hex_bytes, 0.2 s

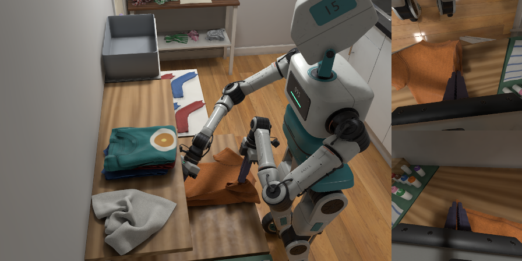R -100 1185 939, -48 69 -55, -40 39 83, 4. L 192 1135 993, -21 96 -20, 15 -17 -97, 3. Base. Camera 2006, 0 66 75, 100 0 0

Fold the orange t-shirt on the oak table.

7E18627FC82D81B8ACF3B8196EA8527BE80680EFEE800800800
